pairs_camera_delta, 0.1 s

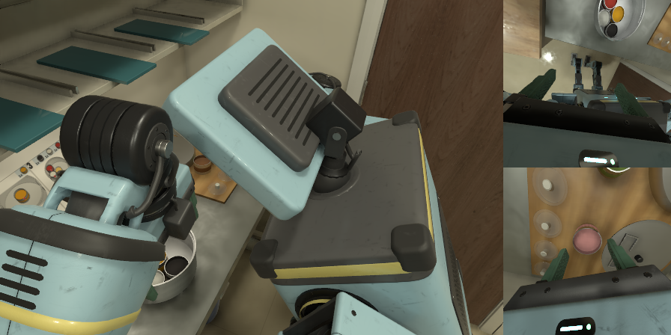R -80 -161 1230, -4 78 63, -99 6 -13, 72. L -108 109 459, 2 64 77, 33 -73 60, 110. Base. Camera 1582, 4 -78 -63

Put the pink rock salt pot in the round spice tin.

R: position x=-2 y=+7 z=+5 | L: position x=+0 y=+0 z=+0 | base forward=+0 left=+0 turn_left=+0.0
